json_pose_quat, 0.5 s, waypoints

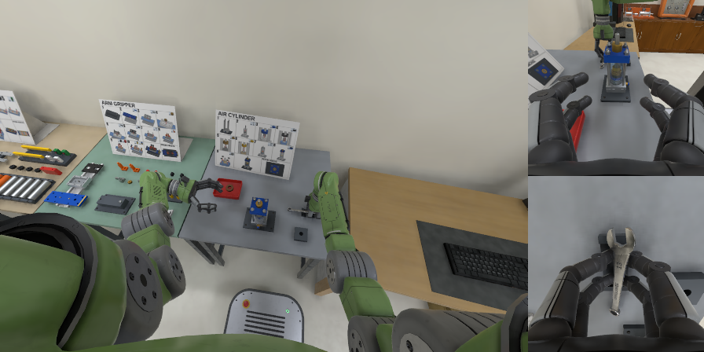R 522 -155 18, 0 0 -100, -100 0 0, 0, tips 19 -7 146, 18 6 146, -18 6 145, -18 -7 145. L 461 259 160, 0 -97 -26, -100 0 0, 72, tips 18 44 147, 18 -44 147, -18 -43 147, -18 44 146. Base. Camera 106 12 846, 58 8 -81, 14 -99 0
{"right": {"position": [0.522, -0.155, 0.018], "rotation": [0.001, -0.709, 0.706, 0.001], "gripper": 0.000, "thumb": [0.019, -0.007, 0.146], "index": [0.018, 0.006, 0.146], "middle": [-0.018, 0.006, 0.145], "ring": [-0.018, -0.007, 0.145]}, "left": {"position": [0.461, 0.259, 0.160], "rotation": [0.431, 0.560, -0.560, 0.431], "gripper": 0.072, "thumb": [0.018, 0.044, 0.147], "index": [0.018, -0.044, 0.147], "middle": [-0.018, -0.043, 0.147], "ring": [-0.018, 0.044, 0.146]}, "base": [0.000, 0.000, 0.000]}

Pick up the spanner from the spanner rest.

{"right": {"rotation": [0.000, -0.705, 0.709, 0.002], "gripper": 0.005, "thumb": [0.019, -0.010, 0.146], "index": [0.018, 0.011, 0.147], "middle": [-0.018, 0.011, 0.147], "ring": [-0.018, -0.011, 0.147]}, "left": {"rotation": [0.431, 0.560, -0.563, 0.429], "gripper": 0.073, "middle": [-0.018, -0.044, 0.147], "ring": [-0.018, 0.044, 0.147]}, "base": [0.000, 0.000, -0.001]}
